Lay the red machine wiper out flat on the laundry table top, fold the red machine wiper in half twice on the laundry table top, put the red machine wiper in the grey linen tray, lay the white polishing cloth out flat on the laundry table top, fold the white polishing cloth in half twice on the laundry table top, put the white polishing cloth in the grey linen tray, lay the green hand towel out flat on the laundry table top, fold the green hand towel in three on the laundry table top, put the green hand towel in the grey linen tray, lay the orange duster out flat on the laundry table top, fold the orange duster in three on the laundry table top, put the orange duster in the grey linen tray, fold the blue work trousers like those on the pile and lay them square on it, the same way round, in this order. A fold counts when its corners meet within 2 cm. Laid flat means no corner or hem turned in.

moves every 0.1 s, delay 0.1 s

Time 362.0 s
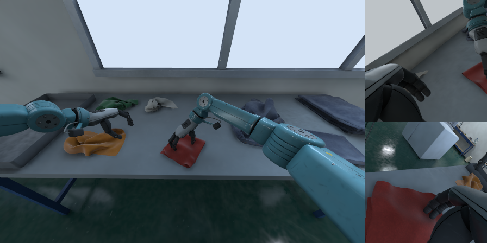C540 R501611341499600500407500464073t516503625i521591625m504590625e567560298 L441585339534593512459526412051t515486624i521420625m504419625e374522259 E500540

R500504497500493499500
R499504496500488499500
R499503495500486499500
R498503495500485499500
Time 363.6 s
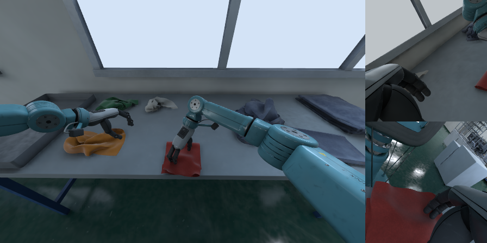C540 R499611326499600500429500429073t515502625i521591625m504591625e566561298 L441585339534593512459526412051t515486624i521420625m504419625e374522259 E500540

R500503488t500501499
R500503495
hold
hold
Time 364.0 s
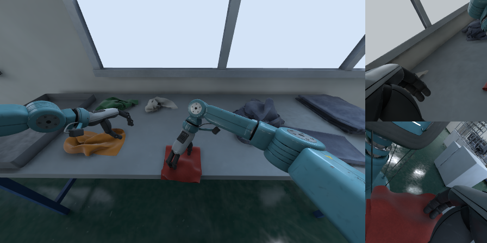C540 R499611322499600500429499429073t515503624i521591625m504591625e568562297 L441585339534593512459526412051t515486624i521420625m504419625e374522259 E500540

R501501500500500499500t500502500i500498500m501501500 L501501499501500500500
R502494500500504500500t500505500i500497500m500499500 L504503494503500499500e496506495
R504485500499509500500t501510500i500494500m500497500 L508505488505500497500e491517491
R504479500499512501500t501516500i500490500m500493500 L510506484507500495500e486528486
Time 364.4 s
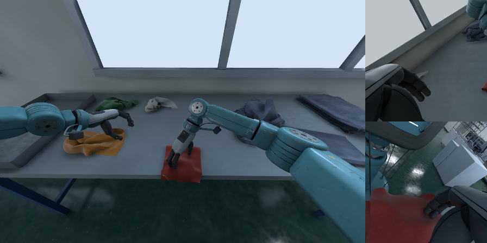C540 R500609322499600499426499432068t515506624i521588625m504591625e569562297 L442586337535593514460528413051t515486624i521420625m504419625e374522258 E500540

R503478500499512502500t500500501i500498500m500498500e510496500 L509505484507501495500e488532484
R505486499497514503500m500497500e521499497 L509508486506501496500e491529487
R509491499496516504500t499494500i500502500 L509506489505501496500
R511494498495517505500 L511506488504501496500
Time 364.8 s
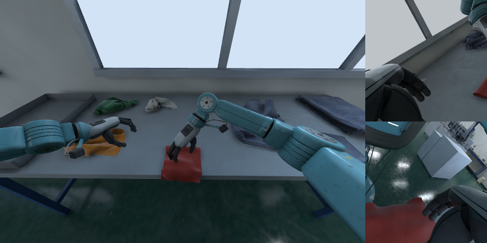C540 R502602321495600496413494451061t515509625i521585625m504585625e580560296 L447589331542588523461540417052t515486624i521420625m504419625e369536251 E500540

R510494498495517505500t500499500m500500501 L511506488504501496500
R509495498496517505500t501500500m500499500 L509507489504501497500
R510495498496517505500t500501500i500499500m500499500 L509507489504501497500
R510494498496517505500 L510507489503502497500
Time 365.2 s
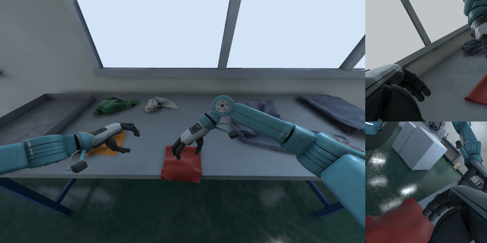C540 R505600321488599493405486472061t515509624i521584625m504585625e588562292 L451591327546585527462546419052t515486624i521420625m504419625e368542249 E500540

R510494498495517504500t500501500 L510507489503502496500
R510495498495517504500m500499500e524499486 L510506489504501496500
R510495498496517505500i500499500 L510507488504501497500
R510495497496517505500t500505500i500496500m500498500 L511506489504501497500
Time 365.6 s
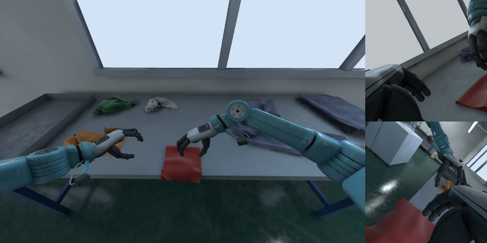C540 R509597320479597491402479497059t515510624i521584625m504584625e598563287 L455593323550581530463552423052t515486624i521420625m504419625e367548246 E500540

R510496497496517505500t500501500i500499500m500499500 L511506489504501497500t500501500i500499500
R509499496497516506500 L511507490503501497500
R507502494499514508500 L510507490503501498500m500499500
R506504492501513509500 L510507491503501498500
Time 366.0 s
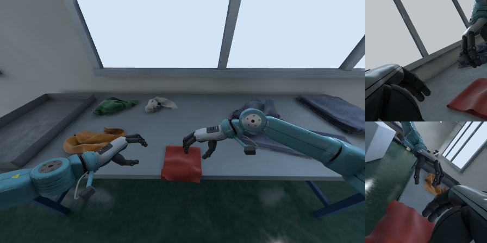C540 R513596318467594493408470524056t515511624i521582625m504583625e610564277 L460596318554577534464557426053t515487624i521419625m504419625e368555245 E500540

R506504492501513509500 L510506491502501498500t500501500i500499500
R506503492501513509500 L510506491502501498500
R506504492501513509500 L510506491503500498500m500499500
R506504491501513509500 L510506491503500498500
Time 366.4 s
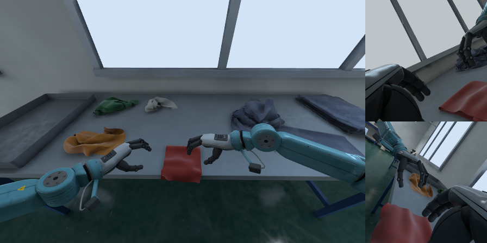C540 R515597315455589502419458540056t515511624i521582625m504583625e617566267 L465599314557574536465561429054t515488624i521419625m504418625e369559244 E500540

R506504491500513509500 L510506491502500498500t500501500i500499500
R506504492500513509500 L510507491502501498500
R505504492501513509500 L509508491503501498500t501502500i500499500m500499500
R505504491501513508500 L509507490503501498500
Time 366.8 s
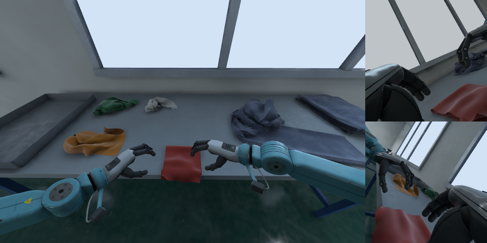C540 R517599312445583513434448554056t515511624i521582625m504583625e622570257 L469601310559571538467565431056t515489624i521418625m504418625e370565243 E500540

R505505490501512508500 L511507489502500498500t500501500
R500509486503512508500 L514507487503500498500
R494513482505511508500 L517508485503500498500
R491515480506511507500 L518508483503500499500e508516502
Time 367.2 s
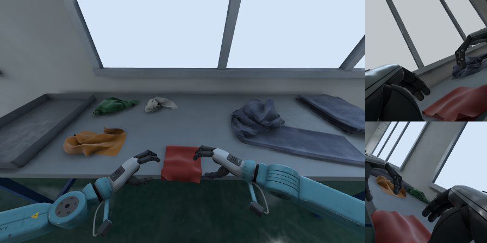C540 R517601307439576523449440561056t515511624i521582625m504583625e622579247 L473604306561568541468568434057t515489624i521418625m504417625e372569242 E500540

R491515479506511507500 L518509483503500499500
R492516478506511507500 L518509484503500499500
R492516479506510506500 L517509486502500499500
R495510487504507503500 L511505491
